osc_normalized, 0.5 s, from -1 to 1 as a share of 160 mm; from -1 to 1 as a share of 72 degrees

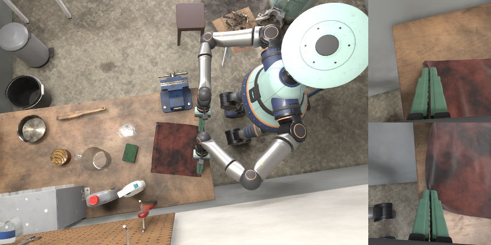R 421 123 18, 11 61 -79, 98 -19 0, 2. L 463 341 18, 13 64 -75, 98 -19 1, 2. Camera 553 328 1353, -3 -19 -98, -99 14 1

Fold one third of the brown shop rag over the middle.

[-0.107, 0.020, 0.007, 0.000, 0.000, 0.000, 1.00, -0.104, 0.018, 0.000, 0.000, 0.000, 0.000, 1.00]
